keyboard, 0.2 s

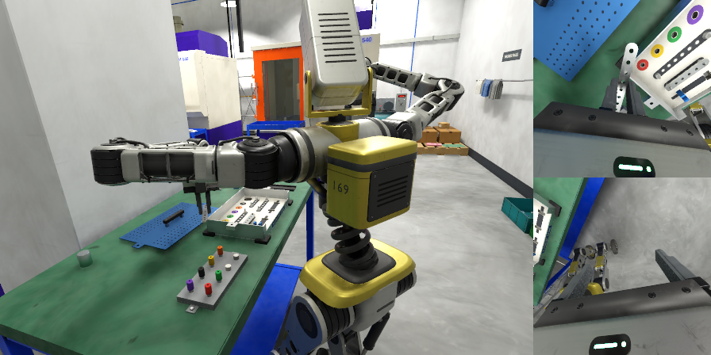R 353 156 1071, 0 100 0, 87 0 50, 110. L -226 379 831, -1 100 -1, 98 1 17, 16. Base. Camera 478, -2 32 95, 100 5 0

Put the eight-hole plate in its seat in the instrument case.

L> d42 f3 w31 e13 x16
